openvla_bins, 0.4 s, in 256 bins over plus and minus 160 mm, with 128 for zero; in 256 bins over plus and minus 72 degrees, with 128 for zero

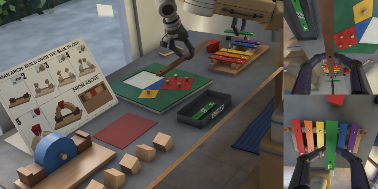R 444 -285 1771, 13 88 46, 65 -43 63, 22, tips 0 -20 145, 0 19 145. L 163 -144 1481, 34 68 65, -75 -22 62, 13, tips 0 13 144, 0 -16 145. Base. Camera 749, -13 -88 -46

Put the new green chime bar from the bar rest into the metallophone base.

132 148 140 128 128 128 14 128 128 128 128 128 128 128 128 128 128 128 128 0 128 128 128 128 128 128 128 128 128
